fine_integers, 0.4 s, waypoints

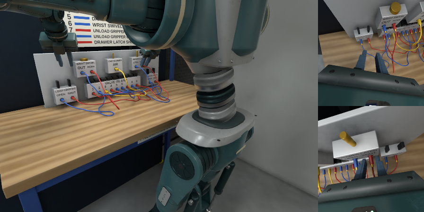R 585 -180 170, 57 0 -82, 1 -100 0, 26. L 488 285 228, 50 -24 -83, -43 -90 0, 26. Base. Camera -289 499 345, 68 -63 -38, -67 -74 3
58500,-17997,16985,29960,110,9442,2601,48836,28506,22751,28217,-6330,8499,2593,0,0,0

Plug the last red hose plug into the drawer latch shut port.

55135,-20007,20591,30288,1974,9416,2601,48827,28490,22761,28218,-6330,8500,2593,8,1,1
